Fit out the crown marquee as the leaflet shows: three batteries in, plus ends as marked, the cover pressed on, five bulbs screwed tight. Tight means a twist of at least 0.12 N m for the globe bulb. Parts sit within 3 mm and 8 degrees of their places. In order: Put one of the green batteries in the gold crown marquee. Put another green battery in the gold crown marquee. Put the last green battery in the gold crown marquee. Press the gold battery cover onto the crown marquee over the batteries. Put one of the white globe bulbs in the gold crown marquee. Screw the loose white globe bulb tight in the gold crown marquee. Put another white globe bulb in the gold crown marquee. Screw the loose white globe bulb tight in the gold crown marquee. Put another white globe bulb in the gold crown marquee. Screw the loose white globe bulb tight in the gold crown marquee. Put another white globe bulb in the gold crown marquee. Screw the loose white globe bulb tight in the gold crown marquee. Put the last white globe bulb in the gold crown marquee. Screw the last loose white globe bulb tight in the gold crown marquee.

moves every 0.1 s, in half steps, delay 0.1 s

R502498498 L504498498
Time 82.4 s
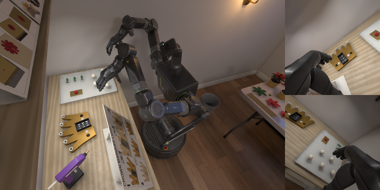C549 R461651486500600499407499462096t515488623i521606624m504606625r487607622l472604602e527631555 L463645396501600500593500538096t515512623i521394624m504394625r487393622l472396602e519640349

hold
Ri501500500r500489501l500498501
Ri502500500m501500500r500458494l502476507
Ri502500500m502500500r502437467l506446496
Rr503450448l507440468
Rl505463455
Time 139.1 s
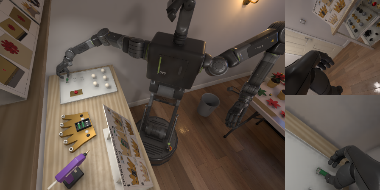C549 R350712478498600498406498465024t515527624i524566626m507566626r490540566l479539560e443631497 L646684362514589457585511551060t515491624i521416625m504416625r488415622l473416611e673572420

R501504496
hold
hold
R502508498
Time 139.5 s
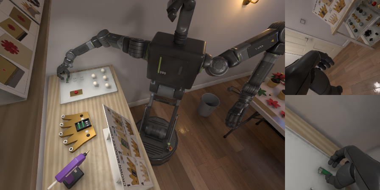C549 R350712478498600499406497465024t515527624i524566626m507566626r490540566l479539560e442631497 L646684362514589457585511551060t515491624i521416625m504416625r488415622l473416611e673572420

R502518500
R502524500500502500500
R504522498
R504518498
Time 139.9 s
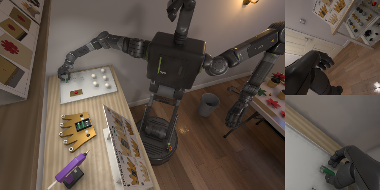C549 R350717478498600498406497466024t515527624i524566626m507566626r490540566l479539560e442635495 L646684362514589457585511551060t515491624i521416625m504416625r488415622l473416611e673572420

R504514499
R502508498
hold
hold
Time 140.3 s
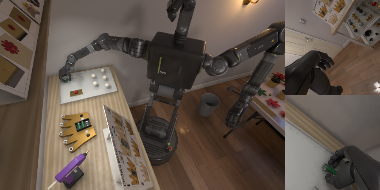C549 R350720478498600499406498466024t515527624i524566626m507566626r490540566l479539560e442637494 L646684362514589457585511551060t515491624i521416625m504416625r488415622l473416611e673572420

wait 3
R502496498
hold
R502496498
R502496498
hold
hold
Rt500504501i500494500m500494500
hold
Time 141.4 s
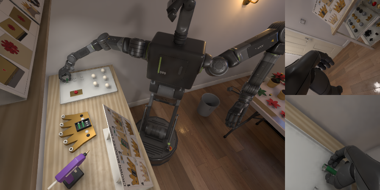C549 R351719478498600499406497466022t515528624i524565626m507565626r490540566l479539560e442636495 L646684362514589457585511551060t515491624i521416625m504416625r488415622l473416611e673572420

Rt500505500i500494500m500494500
Rt500506500i500494500m500499500
Rt500506499i500494499m500499499
Rt500501499i500498499m500498499
